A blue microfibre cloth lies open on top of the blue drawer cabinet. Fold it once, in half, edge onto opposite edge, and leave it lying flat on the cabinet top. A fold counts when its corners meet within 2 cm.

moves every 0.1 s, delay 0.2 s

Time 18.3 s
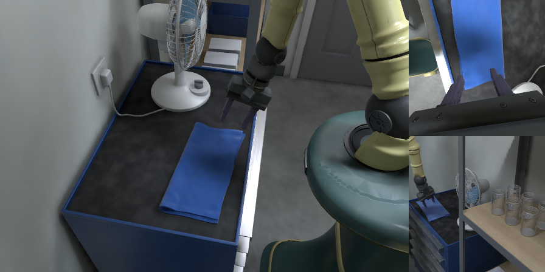C548 R520663413466593486407468516055e563533416

R496469484
R499480490
hold
R499500501
hold
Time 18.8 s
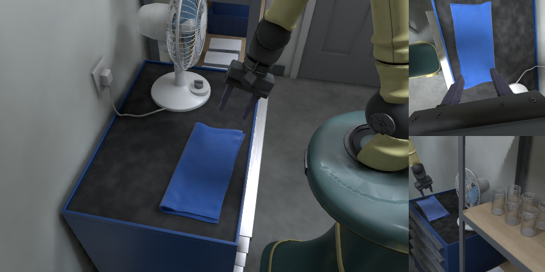C548 R519650407466593486407468516055e566524400

hold
hold
hold
hold
hold
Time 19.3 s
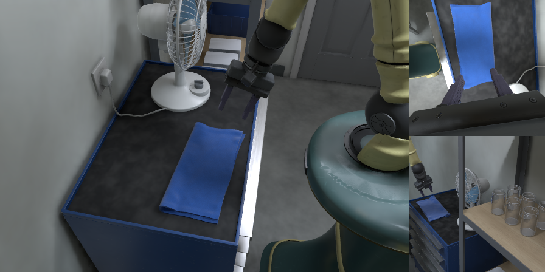C548 R518650407466593485407468516055e566524400

hold
hold
hold
hold
hold
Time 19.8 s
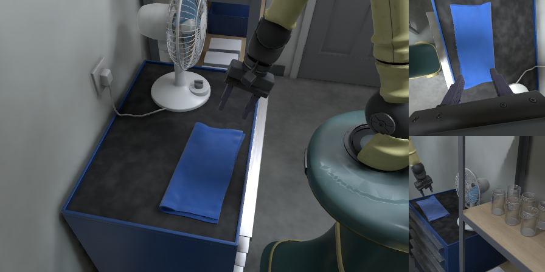C548 R518650407466593485407468516055e566524400

hold
hold
